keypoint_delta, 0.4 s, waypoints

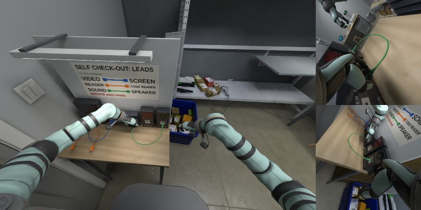R 152 526 311, 8 99 11, -79 0 62, 15, tips 15 20 90, 14 58 92, 5 36 62. L -160 605 404, 1 98 21, -100 0 8, 1, tips 15 -28 90, 16 -46 92, 5 -38 53. Base. Camera 655, 0 71 71, 100 0 0

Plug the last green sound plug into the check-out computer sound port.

R500500500498501503505501498t500500500m500500499 L499500507505499501496499501t500495498i501506496m500501501 B500500500
